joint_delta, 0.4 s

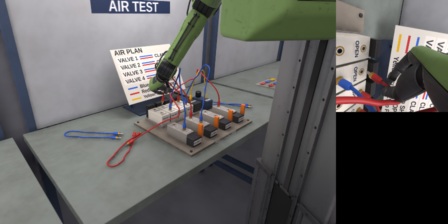R joints -57 71 89 -56 62, 118 -684 1008, -54 -60 -58, 82 -52 -23, 0, tips 20 38 125, 22 58 127, 6 33 91, -11 42 110. Torso joints 945. Base. Camera 321 382 1361, -19 -90 -39, -98 21 0

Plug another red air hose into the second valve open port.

R494504492532464500t499503499i500497499m500500500r500499500 B500500500
